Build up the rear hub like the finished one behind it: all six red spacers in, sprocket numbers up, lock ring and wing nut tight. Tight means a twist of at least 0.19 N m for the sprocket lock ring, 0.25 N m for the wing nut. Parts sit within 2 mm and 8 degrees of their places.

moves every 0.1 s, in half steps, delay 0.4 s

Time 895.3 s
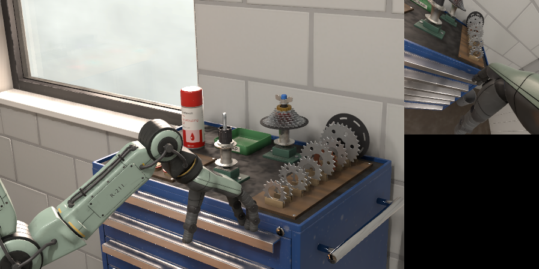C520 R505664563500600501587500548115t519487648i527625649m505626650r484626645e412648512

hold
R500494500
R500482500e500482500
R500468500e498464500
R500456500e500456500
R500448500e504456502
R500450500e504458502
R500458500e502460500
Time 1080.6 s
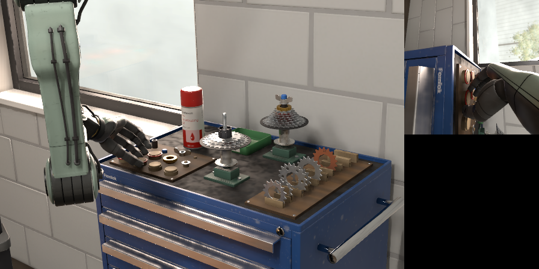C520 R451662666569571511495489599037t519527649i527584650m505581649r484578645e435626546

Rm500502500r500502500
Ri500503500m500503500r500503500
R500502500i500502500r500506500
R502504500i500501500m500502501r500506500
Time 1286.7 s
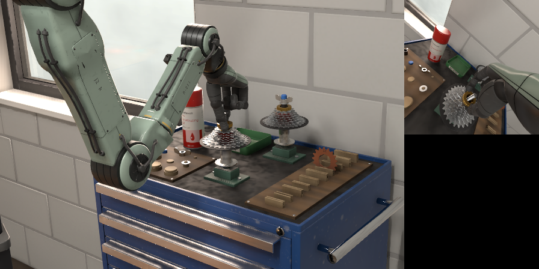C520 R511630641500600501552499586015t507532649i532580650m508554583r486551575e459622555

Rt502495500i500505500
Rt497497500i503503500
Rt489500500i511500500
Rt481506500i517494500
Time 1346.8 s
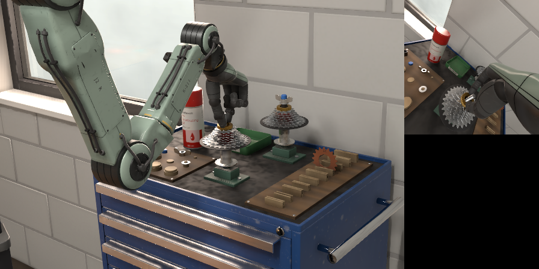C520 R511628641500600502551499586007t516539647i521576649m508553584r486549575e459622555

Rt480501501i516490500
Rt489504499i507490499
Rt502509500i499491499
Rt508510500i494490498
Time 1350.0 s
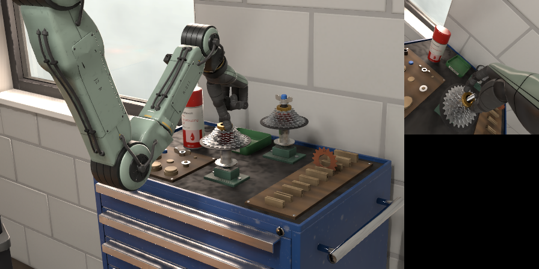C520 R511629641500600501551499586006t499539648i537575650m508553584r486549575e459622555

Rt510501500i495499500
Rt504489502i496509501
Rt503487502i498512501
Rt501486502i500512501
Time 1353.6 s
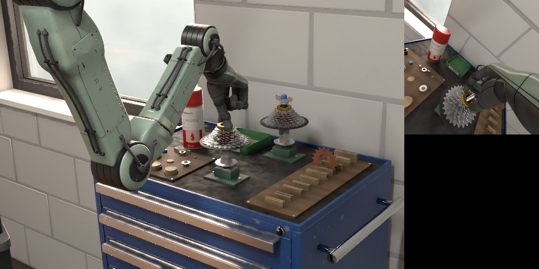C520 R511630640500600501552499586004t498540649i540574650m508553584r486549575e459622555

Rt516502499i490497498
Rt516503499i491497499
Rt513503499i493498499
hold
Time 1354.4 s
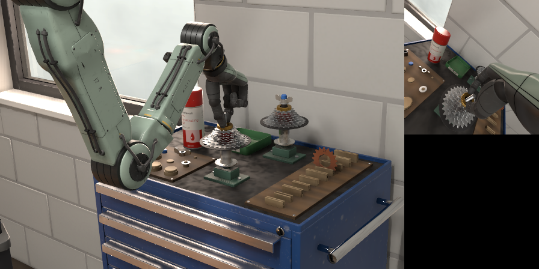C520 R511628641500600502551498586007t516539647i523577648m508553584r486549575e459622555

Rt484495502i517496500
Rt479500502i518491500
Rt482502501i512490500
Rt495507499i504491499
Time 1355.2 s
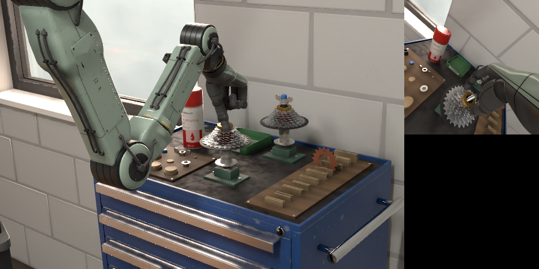C520 R511630640499600501552499586011t496536649i542578650m508553584r486549575e459622555

Rt510502500i494497498
Rt512502500i493498498
Rt514501499i491498498
Rt516502499i490498498
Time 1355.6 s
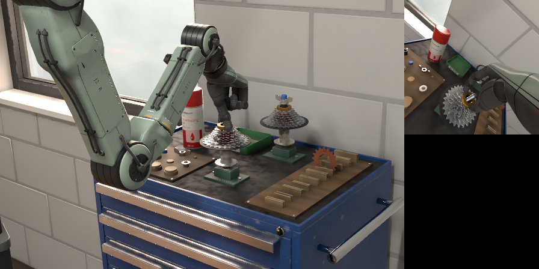C520 R511629640500600501552499586005t499540649i539574650m508553584r486549575e459622555

Rt516502499i491498499
Rt514502500i493498500
Rt510501500i494499500
Rt505490502i496508501
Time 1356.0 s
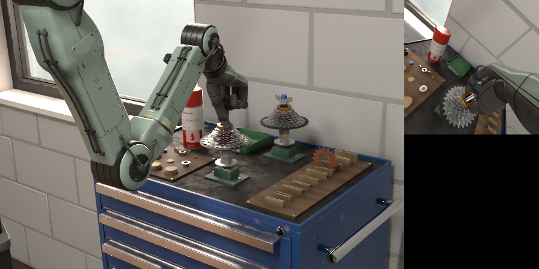C520 R511629641500600502551499586009t502538648i533577649m508553584r486549575e459622555

Rt504487501i498511501
Rt502486502i499512502
Rt496488502i506505500
Rt487493502i514498500
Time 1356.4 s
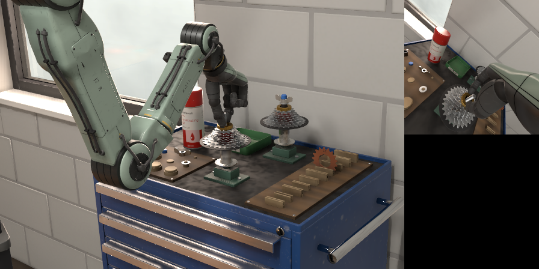C520 R511628641500600502551499586007t516539647i522576648m508553584r486549575e459622555

Rt481499502i519492500
Rt480501501i516490500
Rt489504500i507490500
Rt501509500i498491499
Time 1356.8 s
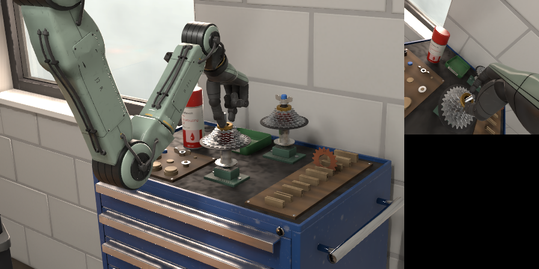C520 R511628641500600502552499586016t516536647i522588650m508553584r486549575e459622556

Rt508510500i494490498
Rt509506501i495493498
Ri495495499
Rt509503500i494496498
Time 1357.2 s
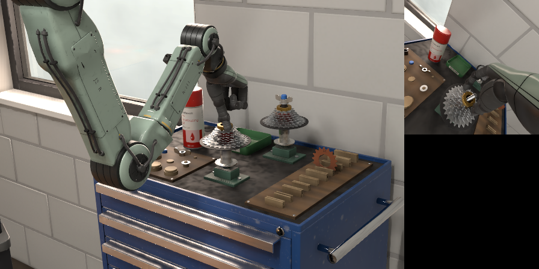C520 R511630640499600501552499586011t496536649i543578650m508553584r486549575e459622555

Rt511502500i493497498
Rt514501500i492498498
Rt515501499i491498498
Rt516502500i491498499
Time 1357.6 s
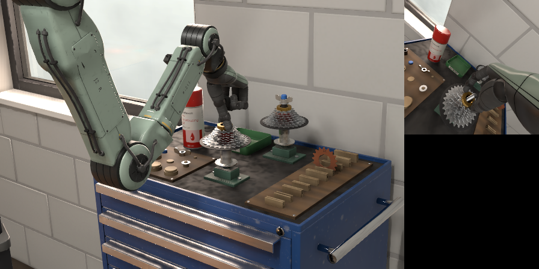C520 R511630641500600501552499586005t499540649i539574650m508553584r486549575e459622555

Rt515503499i492498499
Rt511502500i493499500
Rt506492501i495507501
Rt504488501i497510501
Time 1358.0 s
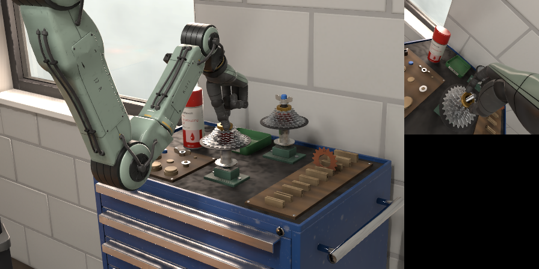C520 R511629641500600502551499586009t507537648i529577649m508553584r486549575e459622555

Rt503486501i498512501
Rt499488502i503506500
Rt491491502i511500500
Rt483498502i518494500
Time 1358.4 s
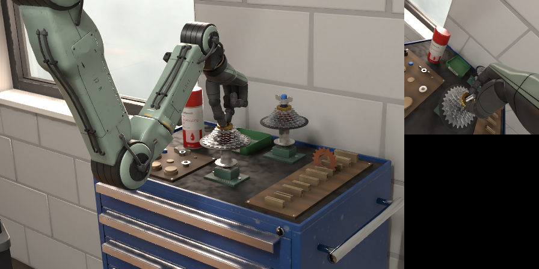C520 R511628641500600502551499586007t516539647i521577648m508553584r486549575e459622555

Rt481508500i518490500
Rt489510499i511490500
Rt499510500i502491500
Rt506510500i495491499
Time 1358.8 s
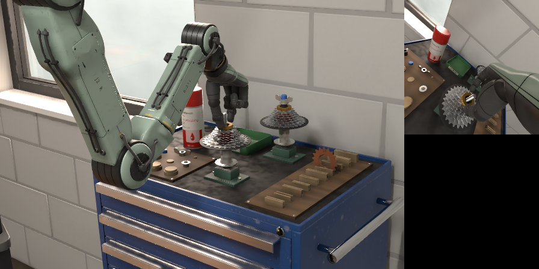C520 R511629641499600501552499586024t514528648i525588649m508553584r486549575e459622555

Rt508510500i494491498
Rt508505501i496495499
Rt508504501i495496499
Rt510503500i494497498
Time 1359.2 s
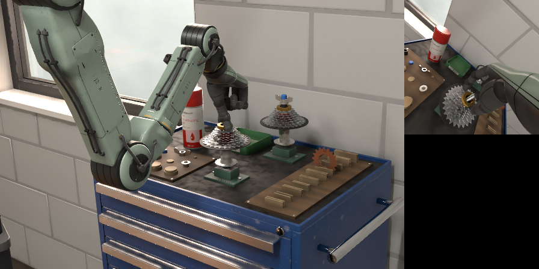C520 R511630641500600501552499586008t497537648i542576650m508553584r486549575e459622555

Rt512502500i492498498
Rt515501499i491498498
Rt516502499i490498498
Rt516502499i492498499
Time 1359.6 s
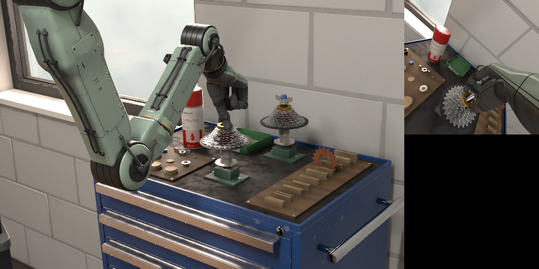C520 R511629640500600501552499586005t499540649i538574650m508553584r486549575e459622555

Rt513502500i493499500
R500510500i495499500
Rt504489502i496509502
Rt503486501i498512501
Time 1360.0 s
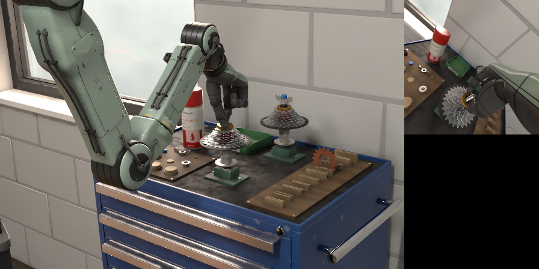C520 R511628641500600502551498586007t512539647i526576648m508553584r486549575e459622555

Rt501486501i500512501
Rt494489502i507504500
Rt485494502i515497500
Rt480500502i519491500
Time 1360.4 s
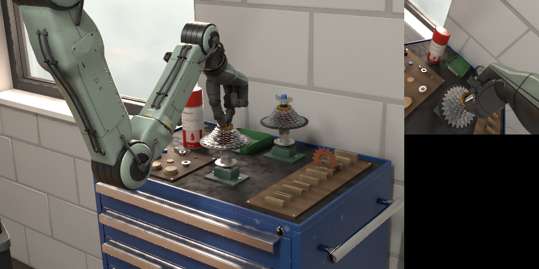C520 R511628641500600502551499586010t517538647i521581649m508553584r486549575e459622555

Rt481502501i514489500
Rt493507500i505490500
Rt504510500i498491499
Rt508510500i494491498
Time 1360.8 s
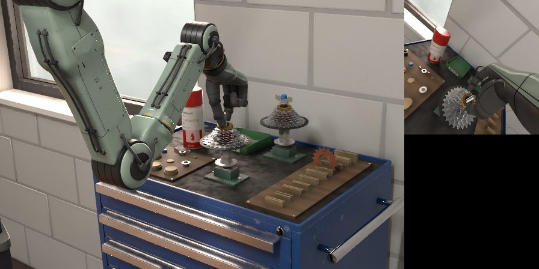C520 R510628641500600501552499586015t510535648i533586650m508553584r486549575e459622556

Rt508506501
Rt508504501i495495499
Rt510503500i495496498
Rt511502500i493497498
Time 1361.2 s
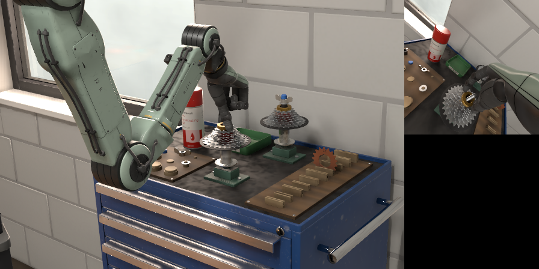C520 R511630640500600501552499586004t498540649i540574650m508554584r486549575e459622555

Rt513501500i492498498
Rt515502499i491497498
Rt516502499i491497498
Rt515503500i492497499
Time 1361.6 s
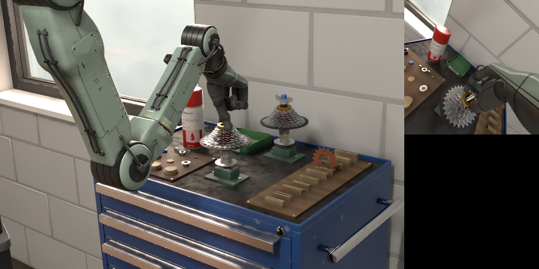C520 R511630641500600501551499586006t499539648i538576650m508553585r486549575e459622555

Rt512503500i494497500
Rt505492501i497507501
Rt503489501i499511501
Rt502487501i500512501
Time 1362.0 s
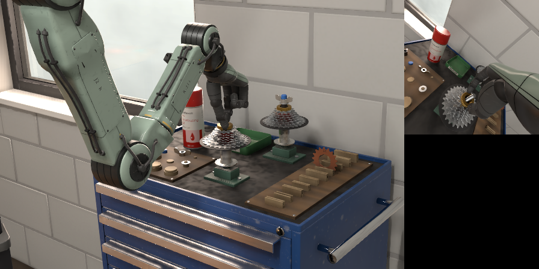C520 R511629641500600502551499586010t510537648i527577649m508553585r486549575e459622555

Rt497489502i504505501
Rt489493502i511499500
Rt483498502i517493500
Rt481501501i515490500
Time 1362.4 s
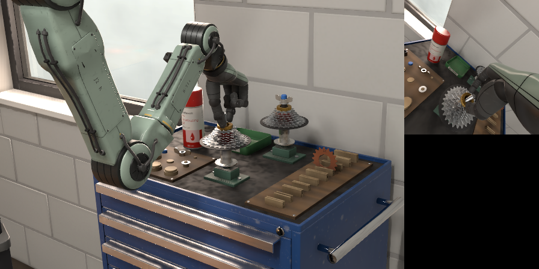C520 R511628641500600502551499586014t515536647i523585649m508553585r486549575e459622555

Rt489504500i508491500
Rt500509500i499491499
Rt507510500i495490498
Rt508509500i494491498
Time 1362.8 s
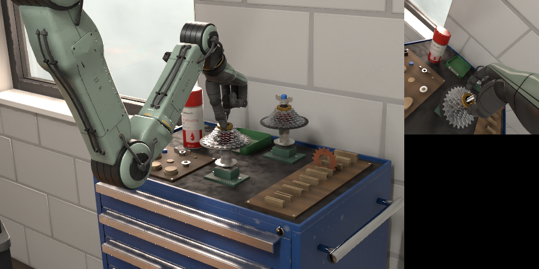C520 R510629641500600501552499586016t502533649i538583650m508553584r486549575e459622556

Rt508505501i496495499
Rt508504501i496495499
hold
Rt508503500i495496498
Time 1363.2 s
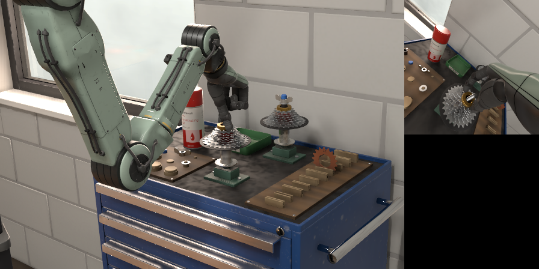C520 R511630640500600501552499586004t498540649i540574649m508554584r486549575e459622555

Rt509503500
Rt510503500i495496498
Ri495496498
Rt510503501
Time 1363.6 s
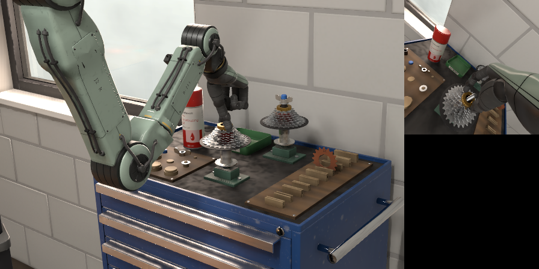C520 R511630641500600501551499586006t499540649i538575650m508553585r486549575e459622555

hold
Rt501496501i501504501
Rt499494501i503506501
Ri504505500
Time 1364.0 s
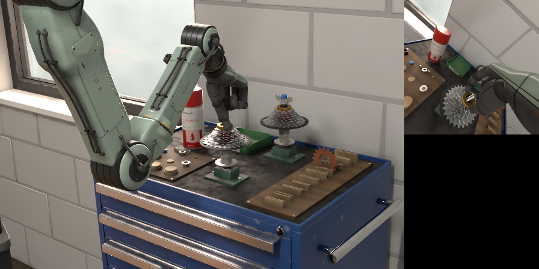C520 R511629641500600501551499586008t500538648i535577649m508553585r486549575e459622555

Rt497499500i505501500
Rt495503500i505497500
R500498500t495504499i505495500
Rt497505499i502495500
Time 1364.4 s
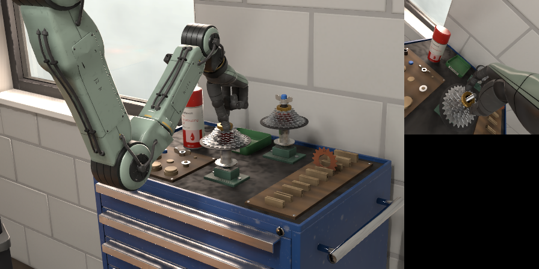C520 R511630640500600501552499586016t501533649i537582650m508553585r486549575e459622555

Rt502506500i499494500
Rt506508501i495492499
Rt508509500i494491498
Rt508505501i495495499
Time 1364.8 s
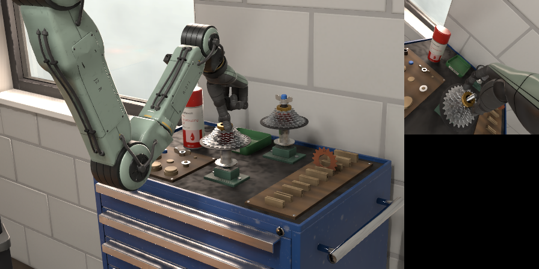C520 R511629641500600501552499586012t496535649i543578650m508553585r486549575e459622555

hold
hold
Ri497496498
Rt508504500
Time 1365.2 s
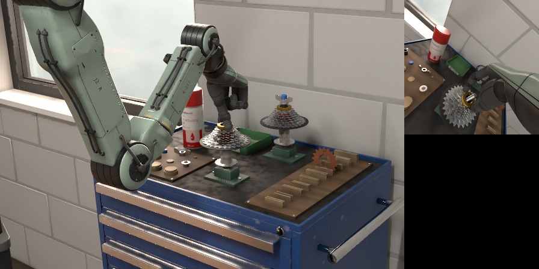C520 R511629641500600501552499586004t499540649i539573650m508553585r486549575e459622555

Ri496496498
hold
Rt508504501i497496499
Ri497496499
Rt506505500i498496499
Rt502500500i501501499
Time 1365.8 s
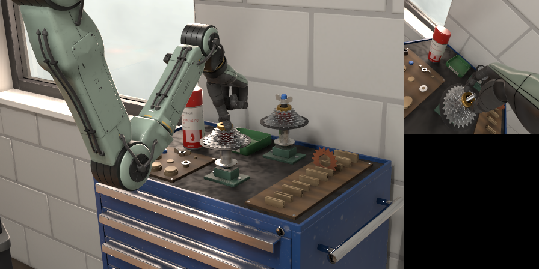C520 R511629641500600501551499586005t500539648i538574649m508553585r486549575e459622555

Rt498495500i504505500
Rt498494501i503506501
Rt503492501i497508501
Rt512492500i489508500
Rt517492500i483507500
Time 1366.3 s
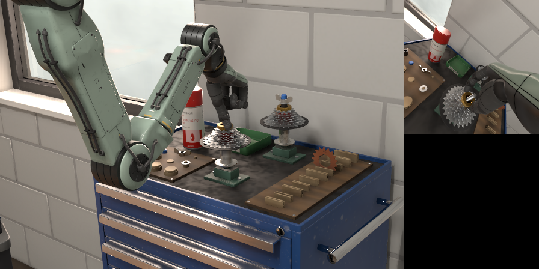C520 R511629641500600501551499586008t499538648i538576649m508553585r486549575e459622555

Rt501500500i499500500
Rt499500500i500499500m500500501
Rt508497499i495501500m500499505r500499504
hold
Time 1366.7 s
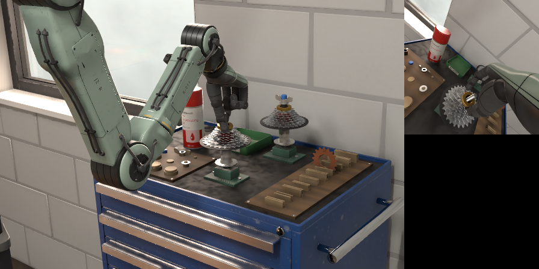C520 R511629641500600501552499586021t507530649i531586650m508553585r486549575e459622555

hold
R500502500i496500500r500500501
R502504502
hold
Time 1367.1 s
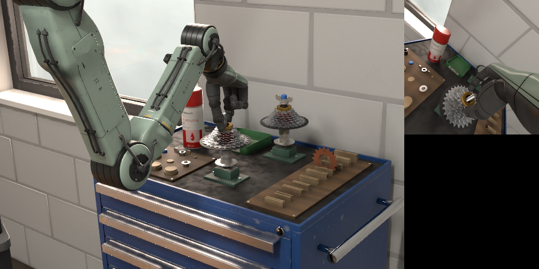C520 R511629641500600501552499586025t517526649i523588650m508552589r486548579e459622555

hold
hold
Rt500504500i500496500
Rt500505500i500494500
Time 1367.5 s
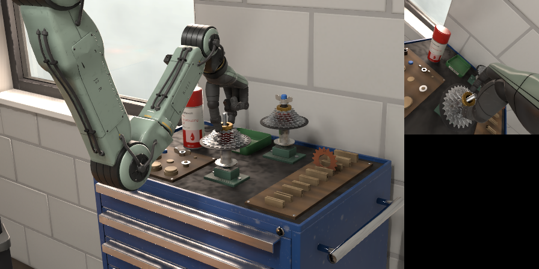C520 R511630641500600501552499586027t519524649i519588650m508552589r486548579e459622555

Rt500505500i501494500
Rt500499500i501494500
Rt500501500i500498500
Rt500506499i500495499m500500499r500500499
Rt501511498i501491498m500499496r500500496
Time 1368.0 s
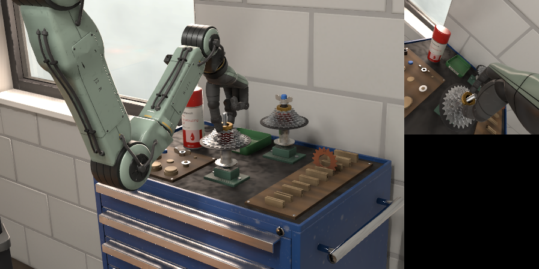C520 R511630641500600501552499586022t519527649i520583650m508552589r486548579e459622555

Rt501512498i501490498
Rt501512498i502489498m500500496r500500496
Rm500500496r500500497
Rm500500496r500500497
Ri501489497m500500496r500501497
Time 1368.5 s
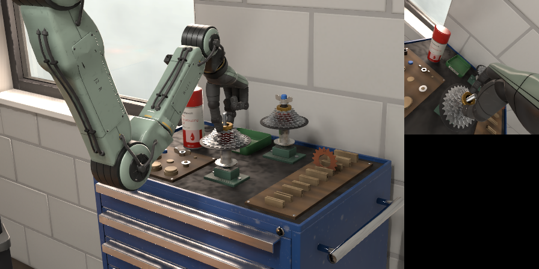C520 R511630641500600501552499586020t519528649i520582650m508552586r486548576e459622555

hold
Rm500500496r500501497
hold
Rm500501497r500501497
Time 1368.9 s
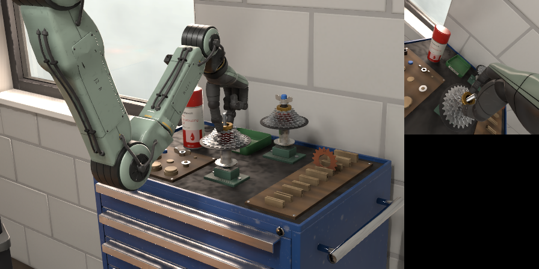C520 R511630641500600501552499586020t519528649i520581650m509552582r486548573e459622555

hold
hold
Rm500501499r500501499
hold
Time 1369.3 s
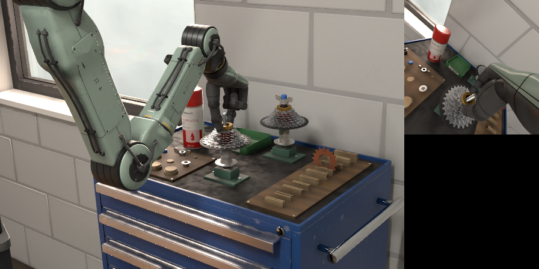C520 R511630641500600501552499586020t519528649i520581650m509552577r486550569e459622555

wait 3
Rt501505499i501495499m500500501r500500501
Rt500496500i500504500m500500503r500499502
Rt497495500i502504500r500499503
Rt490498500i509502500m500500503r500499503
Rt483504500i517496500m500500503
Rt481510500i519491500r500500502
Rt487511500i512490500m500500502r500500502
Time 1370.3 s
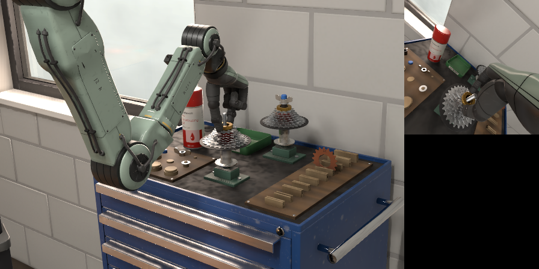C520 R511630641500600501552499586022t519527649i520583650m509554577r486551568e459622555

Rt497511500i503490499
Rt506512500i495489498r500500501
Rt510512500i493489497m500500501r500500501
Rt510506500i494492498
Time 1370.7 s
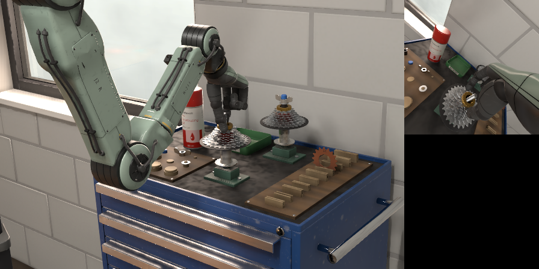C520 R511630641500600501552499586017t499530649i540579650m508554581r486550572e459622555

Rt511505500i494493498
Rt512505500i493494498m500500501
Rt512504499i492496497r500500501
Rt513503499i491496497
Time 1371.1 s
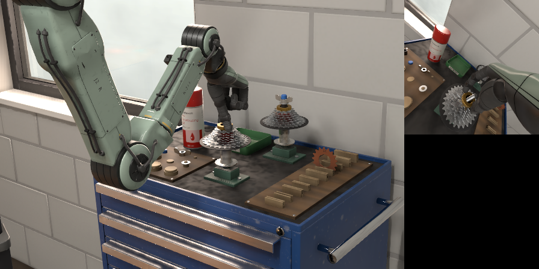C520 R511630641500600501552499586006t499538649i540572650m508554582r486550573e459622555

Rt515503499i490495497
Rt517504499i491493497
Rt517505499i492492497
Rt516507499i495491498
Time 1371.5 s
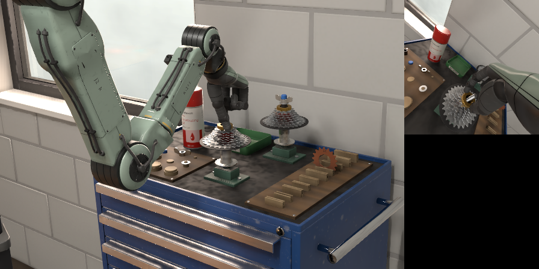C520 R511630641500600501551499586007t502537648i536574650m508554583r486550574e459622555

Rt510506499i498492498
Rt507499500i499499499
Rt505491501i499506500
Rt505491501i499507500
